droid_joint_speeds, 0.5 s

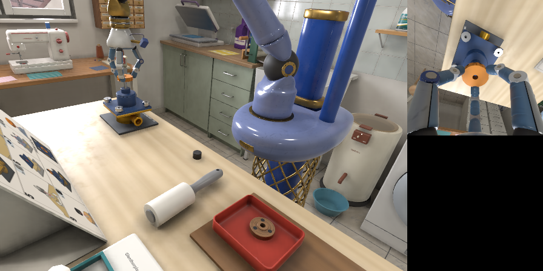R joints 28 33 -20 80 11 69 -43, 448 -347 173, 0 0 -100, 99 -12 0, 45, tips 0 -30 146, 27 16 146, -25 14 147. Torso joints 559. Base. Camera 801 448 410, -60 -64 -48, -75 65 6

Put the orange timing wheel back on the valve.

[0.00, 0.01, 0.00, 0.02, 0.00, -0.02, 0.00, 0.79, 0.000, 0.000, 0.000, 0.000, 0.000, 0.000, 0.000, 0.000, 0.000, 0.000, 0.000, 0.000, 0.000]
